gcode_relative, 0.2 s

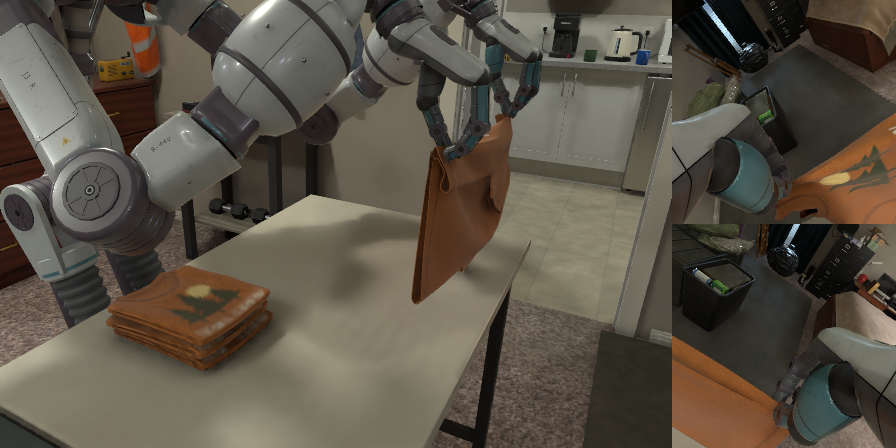R 738 -134 329, 1 0 -100, 99 -17 1, 0, tips 24 54 150, 32 71 154, 6 67 153. L 799 216 329, 1 0 -100, -99 16 -1, 0, tips 21 -61 149, 26 -72 156, 6 -61 152. Base. Camera 828 -878 515, -30 87 -39, 94 33 1

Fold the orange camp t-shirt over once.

T1 G91 G1 X-6.0 Y0.7 Z-7.2 A-0.1 B-0.6 C0.0 S0.0
T2 G91 G1 X-4.9 Y1.1 Z-6.8 A0.2 B-1.0 C0.0 S0.0
